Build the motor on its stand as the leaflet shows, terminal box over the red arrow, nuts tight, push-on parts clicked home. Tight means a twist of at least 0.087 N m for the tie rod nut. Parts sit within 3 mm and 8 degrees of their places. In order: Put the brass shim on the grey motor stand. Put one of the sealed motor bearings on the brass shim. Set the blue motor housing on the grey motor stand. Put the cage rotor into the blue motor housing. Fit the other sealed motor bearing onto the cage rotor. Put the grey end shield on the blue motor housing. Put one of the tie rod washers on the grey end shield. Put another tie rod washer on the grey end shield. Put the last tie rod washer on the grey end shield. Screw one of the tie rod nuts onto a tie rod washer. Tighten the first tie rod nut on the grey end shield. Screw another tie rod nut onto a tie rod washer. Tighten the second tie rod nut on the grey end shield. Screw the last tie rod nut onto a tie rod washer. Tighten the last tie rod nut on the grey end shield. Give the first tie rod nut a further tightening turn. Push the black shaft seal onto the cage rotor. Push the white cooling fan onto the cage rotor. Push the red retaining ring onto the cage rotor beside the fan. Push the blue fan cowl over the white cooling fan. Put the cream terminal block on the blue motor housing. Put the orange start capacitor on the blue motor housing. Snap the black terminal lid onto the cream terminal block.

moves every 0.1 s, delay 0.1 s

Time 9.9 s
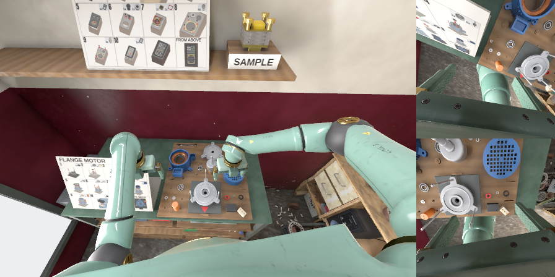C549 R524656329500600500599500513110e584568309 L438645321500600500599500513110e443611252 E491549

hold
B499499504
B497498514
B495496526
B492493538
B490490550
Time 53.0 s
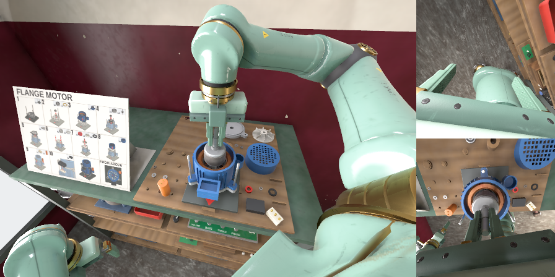C542 R505567319499600500600501495014e574527334 L417646268500600500584500554110e450617211 E466543

R500500499
hold
hold
hold
R501505499
R501515499
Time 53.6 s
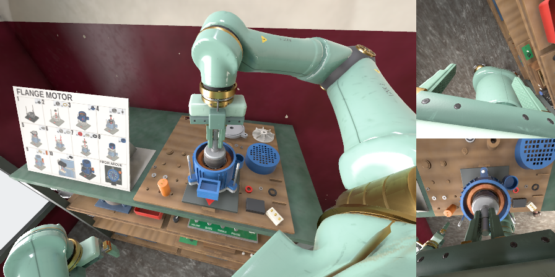C542 R505569319499600500600501495014e574527334 L417646269500600500584500554110e450617211 E466543

R500519499
R500518499
R500512499
R501506499
R501501498
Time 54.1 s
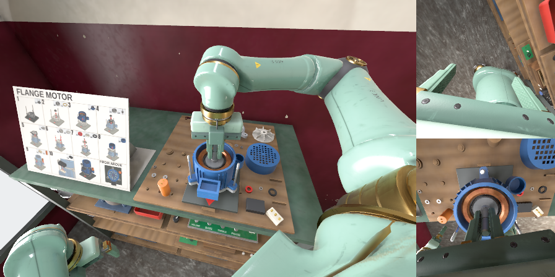C542 R505579319499600500600501495014e575533335 L417646268500600500584500554110e450617211 E466543

R501504499499500500514
R501504499499499500509
hold
R500500499
R500498499
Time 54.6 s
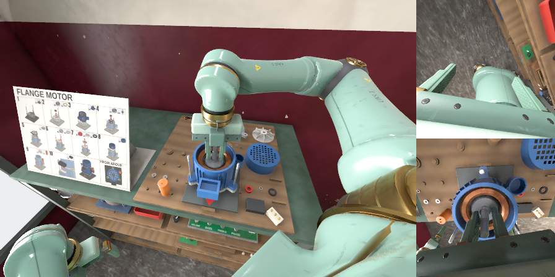C542 R505580319499600500600501496023e575534335 L417646269500600500584500554110e450617211 E466543

R500488499
R500477500
R500465501500501500500
R500459505
R500471518500504499500
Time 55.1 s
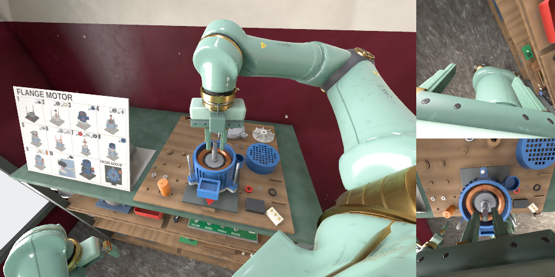C542 R505568320499600500600501495023e575529334 L417646269500600500584500554110e450617211 E466543

R499488532500508499500
R499504544500510500500
R499517549500511500500
R500530546501510499500
R500539540501509500523
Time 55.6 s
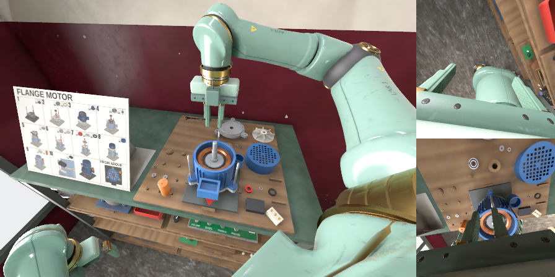C542 R505568341500600499598500479023e575526334 L417646269500600500584500554110e450617211 E466543

R500546535501508500500
R500549531501507500500
R500549528501507500500
R500546526501506500500
R500536520502504500500
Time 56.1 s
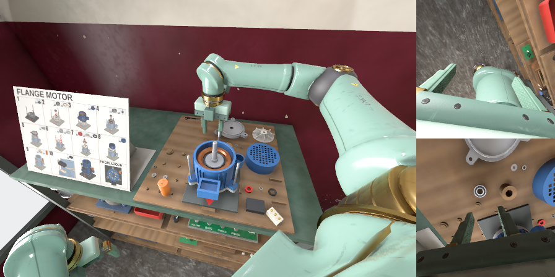C542 R505593359500600499594499465046e573537336 L417646269500600500584500554110e450617211 E466543

R500523513501503501500
R500511506
R500504501
R500501499501500500500
hold
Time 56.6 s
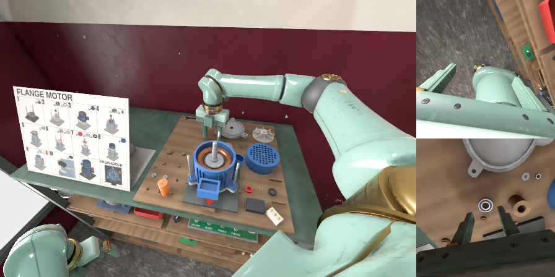C542 R505602364500600500592500462046e571543336 L417646269500600500584500554110e450617211 E466543

R500501499
R500509500
R500517500
R500520500
R500520499
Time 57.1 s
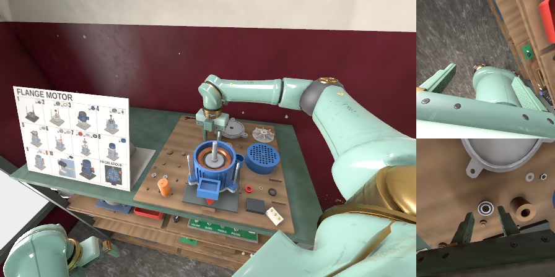C542 R505608364500600500592500461046e571544336 L417646269500600500584500554110e450617211 E466543

R500515499
R501509500
hold
R500500500500500500476
hold
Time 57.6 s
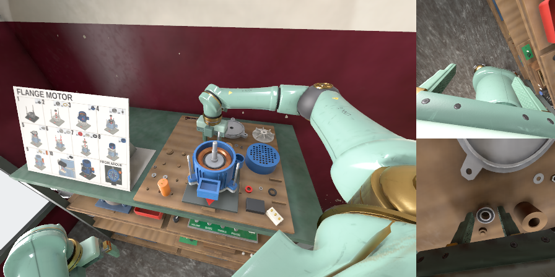C542 R505613364500600500592500462046e571548336 L417646269500600500584500554110e450617211 E466543

hold
hold
R501497499
R501487499
R500475498
R500462491
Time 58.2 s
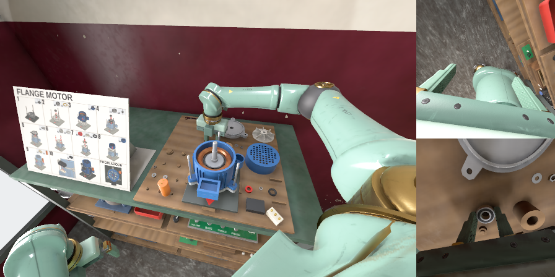C542 R505611364500600500592500461034e571547336 L417646269500600500584500554110e450617211 E466543

R500453483
R500448477
R501446472
R501446470
R500448469
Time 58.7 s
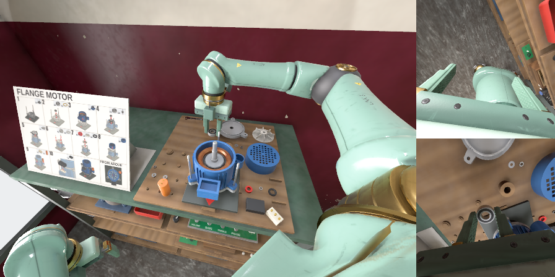C542 R505586354499600501592501462034e575535335 L417646269500600500584500554110e450617211 E466543

R500453462
R500460455
R501469450
R501477449
R501485459e493495502
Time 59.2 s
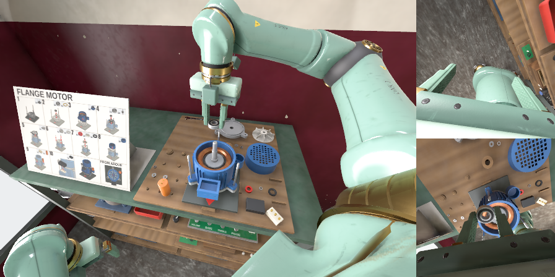C542 R505563332499600501592501462034e575525334 L417646269500600500584500554110e450617211 E466543

R501490473e492498502
R500495486
hold
hold
hold
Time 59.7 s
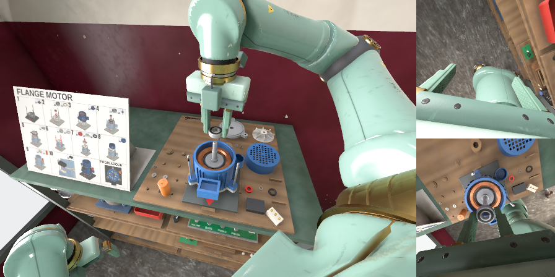C542 R505558319500600500592500462034e572523334 L417646269500600500584500554110e451617211 E466543

R500506499
R500512500
R500513500
R500513499
R501514499
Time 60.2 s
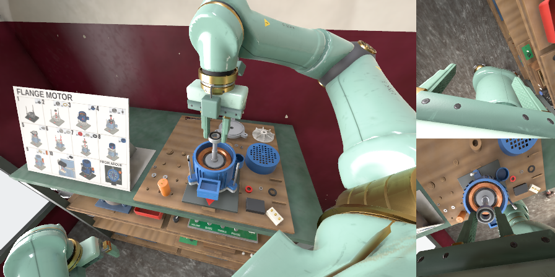C542 R505563319500600500592500462034e573526334 L417646269500600500584500554110e450617211 E466543

R501515500
R500516500
R500517499
R500513499
R500508500
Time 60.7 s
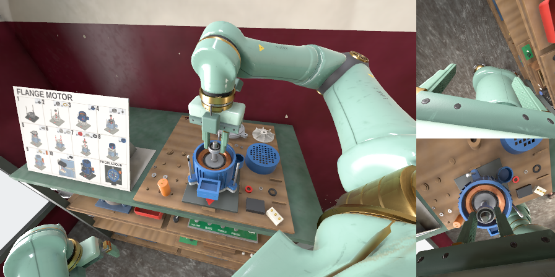C542 R505572319500600500592500462034e574530335 L417646269500600500584500554110e451617211 E466543

R500504500
hold
hold
hold
R501508499
R501517499
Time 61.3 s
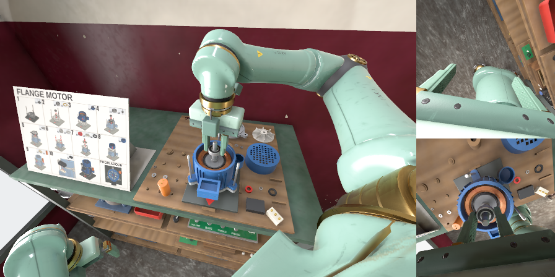C542 R505574319500600500592500462034e574532335 L417646269500600500584500554110e450617211 E466543

R500516499
R500510499
R500504499
R500501499500500500514
R500500499500500500509
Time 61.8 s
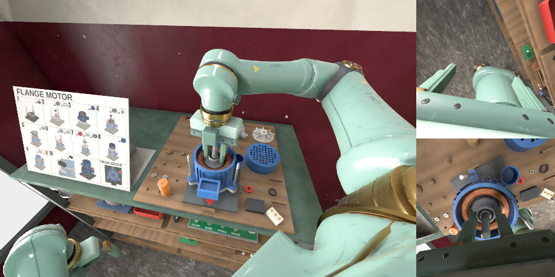C542 R505580319500600500592500462034e574535335 L417646269500600500584500554110e450617211 E466543

hold
hold
R501498500
R501489500
R500479501
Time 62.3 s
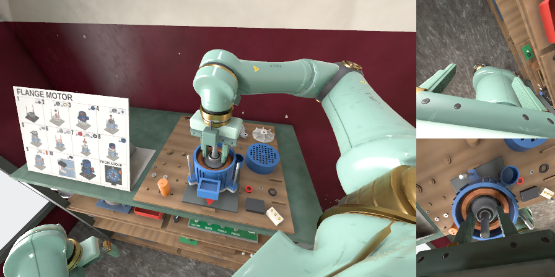C542 R505580319500600500592500462043e575535335 L417646269500600500584500554110e450617211 E466543

R502474506
R505475513
R509483526
R513493538
R516502546
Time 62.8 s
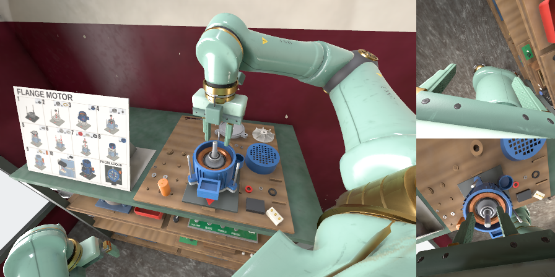C542 R507569326500600500592500462043e577529334 L417646269500600500584500554110e450617211 E466543

R517509550501500499527
R517518549
R516525547501500500500
R516529546
R516529546
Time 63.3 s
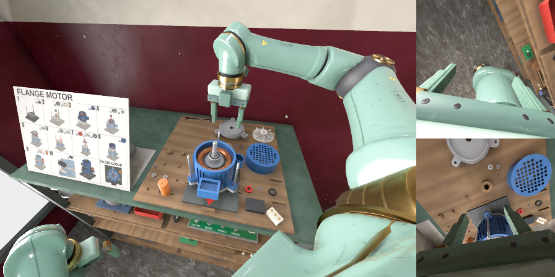C542 R516575352500600500592500462070e584532331 L417646269500600500584500554110e450617211 E466543

R515529546
R515529545
R515528544
R514527541
R511521531
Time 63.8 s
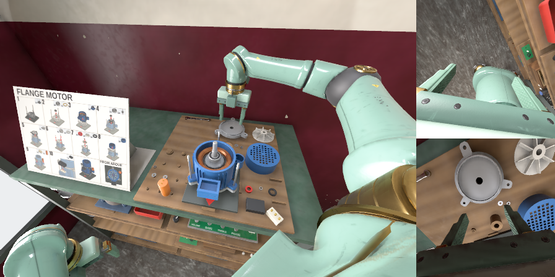C542 R525591377500600499592500462070e582537332 L417646269500600500584500554110e450617211 E466543

R507513520
R504506509
R501502502
hold
hold
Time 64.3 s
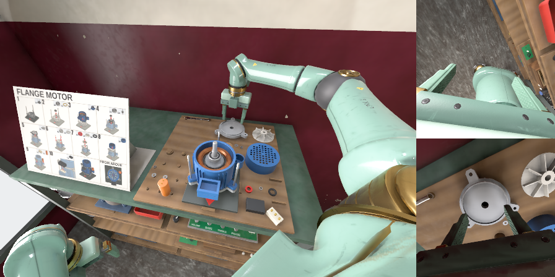C542 R529598387500600500592500462070e578540334 L417646269500600500584500554110e450617211 E466543

R499508500
R499517500
R500519500
R500517500
R500513500
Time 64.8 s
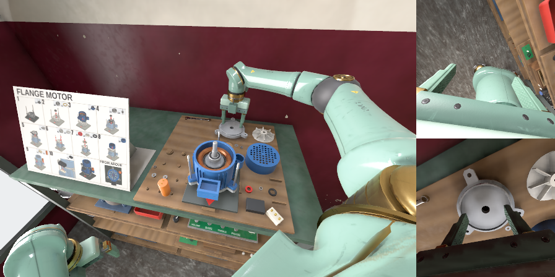C542 R529605387500600500592500462070e577542334 L417646269500600500584500554110e450617211 E466543

R500508499500500500500
R500503499
R500500500500500500530
R500500500
hold
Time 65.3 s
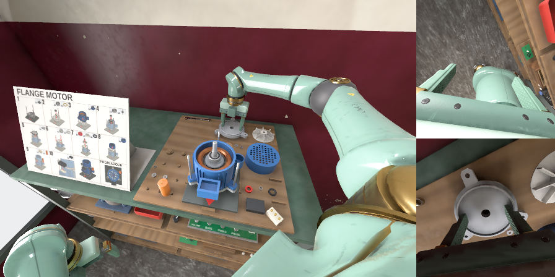C542 R529608387500600500592500461083e577544334 L417646269500600500584500554110e450617211 E466543

hold
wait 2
R500499499
R500489499
R500478498
R498468492
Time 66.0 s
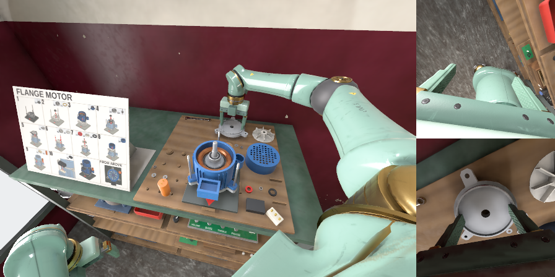C542 R529605387500600500592500461085e577543334 L417646268500600499584500554110e450617211 E466543

R495464484
R491461473
R488460464
R486460460
R486459459
